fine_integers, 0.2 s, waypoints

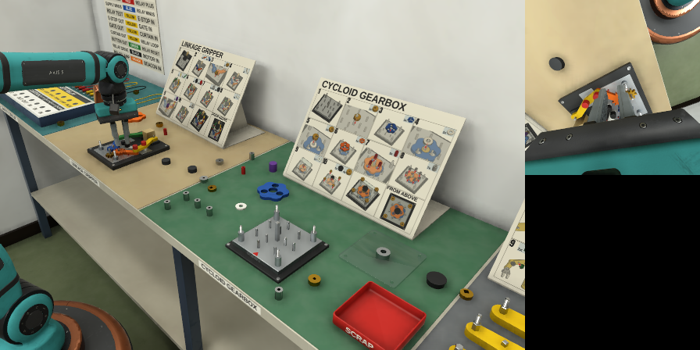R 509 -11 928, 0 1 -100, -83 56 0, 19. Base. Camera -370 -927 1498, 77 39 -50, 45 -89 0
50902,-1051,92839,-14689,27695,73,1865,0,0,0

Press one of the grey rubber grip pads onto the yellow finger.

53800,-7037,93317,-14698,27731,33,1865,-1,0,1
